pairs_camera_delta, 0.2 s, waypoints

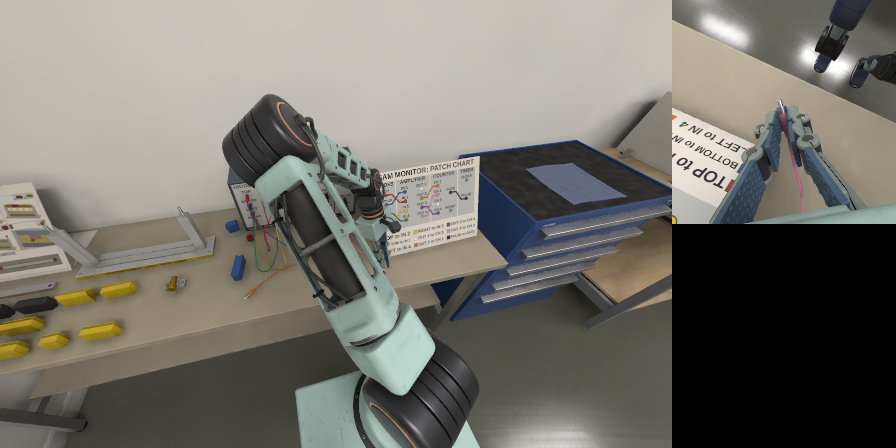R 154 117 769, 28 81 52, -60 57 -56, 10. Base. Head -14 46. Camera 707, 0 -70 -72

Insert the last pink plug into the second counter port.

position x=-8 y=-39 z=-40 rotation rx=+0.5 ry=-4.6 rz=-1.8 grip=-10 | base forward=+0 left=+0 turn_left=+0.0 | head pan=+0.0 tilt=-0.1
